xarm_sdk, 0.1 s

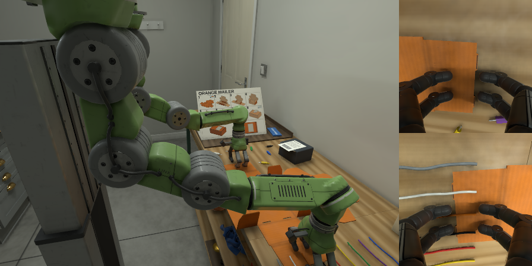R 533 -234 867, -1 9 -100, -2 100 9, 39, tips 18 -28 130, 18 28 131, -18 28 131, -18 -28 131. L 515 277 865, 0 -9 -100, -2 100 -9, 39, tips 19 28 130, 18 -28 131, -18 -28 131, -18 28 131. Base. Camera 156 -592 1464, 17 89 -42, 98 -20 -2
right.set_servo_cartesian([533.0, -234.0, 867.1, 174.7, -0.4, -178.7])
right.set_gripper_position(266)
right.move_thumb(18.3, -27.6, 130.3)
right.move_index(18.4, 27.8, 130.6)
right.move_middle(-18.4, 27.8, 130.8)
right.move_ring(-18.4, -27.7, 130.7)
left.set_servo_cartesian([515.1, 277.5, 865.2, -174.6, -0.2, -179.1])
left.set_gripper_position(264)
left.move_thumb(18.6, 27.6, 130.4)
left.move_index(18.4, -27.6, 130.8)
left.move_middle(-18.4, -27.7, 130.8)
left.move_ring(-18.4, 27.9, 130.7)
base.move(0.0, 0.0, 0.0)

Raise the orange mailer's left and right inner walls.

right.set_servo_cartesian([532.0, -231.5, 857.5, 175.0, 0.0, -178.8])
right.move_index(18.4, 27.9, 130.5)
right.move_middle(-18.4, 28.1, 130.6)
right.move_ring(-18.4, -27.9, 130.6)
left.set_servo_cartesian([515.7, 273.3, 858.5, -174.9, 0.2, -179.0])
left.set_gripper_position(263)
left.move_thumb(18.6, 27.5, 130.4)
left.move_index(18.4, -27.7, 130.7)
left.move_middle(-18.4, -27.4, 130.7)
left.move_ring(-18.4, 28.0, 130.6)
base.move(0.1, 0.0, 0.0)
